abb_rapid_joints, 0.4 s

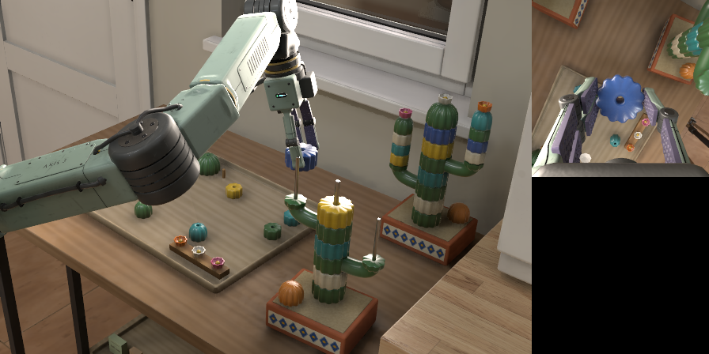R joints 71 112 -77 86 -83 102 -99, 727 -273 242, 10 -23 -97, -90 -43 1, 54. Torso joints 583. Base. Camera -208 -955 860, 67 54 -50, 64 -77 3
MoveAbsJ [71.4,111.9,-77.0,86.0,-83.4,102.0,-99.1], vmax, fine, tool0;
g_MoveTo 53.7;
Set_torso [583.0];
Set_base [0.0,0.0,0.0];

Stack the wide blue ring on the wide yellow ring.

MoveAbsJ [77.6,113.9,-73.8,79.0,-83.0,104.1,-113.1], vmax, fine, tool0;
g_MoveTo 48.0;
